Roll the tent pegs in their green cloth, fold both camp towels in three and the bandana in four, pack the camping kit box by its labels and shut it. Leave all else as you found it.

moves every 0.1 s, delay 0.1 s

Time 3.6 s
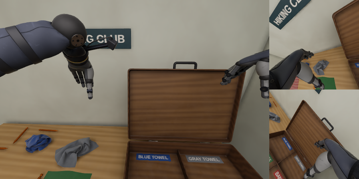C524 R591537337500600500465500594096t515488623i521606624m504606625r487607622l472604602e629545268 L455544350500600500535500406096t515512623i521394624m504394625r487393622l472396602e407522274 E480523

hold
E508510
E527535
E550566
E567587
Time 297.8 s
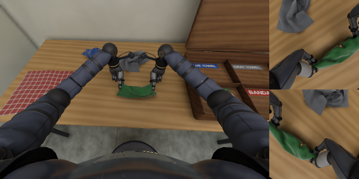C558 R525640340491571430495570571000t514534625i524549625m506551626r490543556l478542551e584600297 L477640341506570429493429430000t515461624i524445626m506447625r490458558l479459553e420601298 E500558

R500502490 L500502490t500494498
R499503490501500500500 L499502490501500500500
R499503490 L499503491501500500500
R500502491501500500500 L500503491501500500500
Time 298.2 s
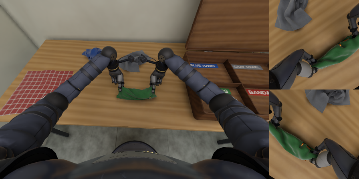C558 R525642335491572431495569572000t514534625i524549625m506551626r490543556l478542551e586601294 L477642337507572430492431428000t515460624i524445626m506447626r490458558l479459553e417603295 E500558

R500502491 L500503490501500500500
R500503490501500501500 L499502490501500500500
R500503490 L499502490501500500500
R499502490501500500500 L500503490501500500500
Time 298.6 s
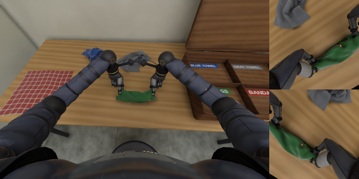C558 R525643331490573432495568573000t514534625i524549625m506551626r490543556l478542551e589603291 L477643333507573432492432427000t515460624i524445626m506447626r490458558l479459553e415605292 E500558

R499502490 L500503490501500500500
R500503491502500500500 L499503491501500500500
R500503491 L499503491502500500500
R500503491502500500500 L500503491503500499500
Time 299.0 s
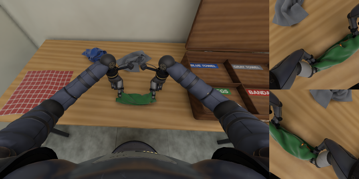C558 R525644327490574434495566575000t514534625i524549625m506551626r490543556l478542551e591605288 L477644329507574433492434425000t515460624i524445626m506447626r490458558l479459553e413607289 E500558

R499503491502500500500 L500503491
R499503491502500500500 L500503491502500500500
R500503491503500500500 L499503491502500500500
R500503491 L499503491502500500500
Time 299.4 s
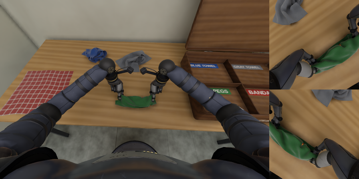C558 R524646323490577437495563577000t514534625i524549625m506551626r490543556l478542551e593606285 L477646325507577436492437423000t515460624i524445626m506447626r490458558l479459553e410608286 E500558

R499502491502500501500 L500502491502500500500
R500501495 L500502494
hold
hold
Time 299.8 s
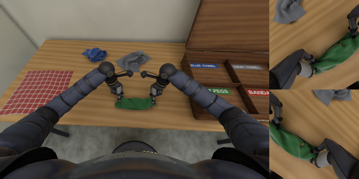C558 R524646321490578438495562579000t514534625i524549625m506551626r490543556l478542551e594607283 L476646323507578438492438422000t515461624i524446626m506447626r490458558l479459553e409609284 E500558

hold
Lt501493498i499503499m500504498
Lt501491497i499504498r500500499l500500499
Lt501490497i499505498m500505497
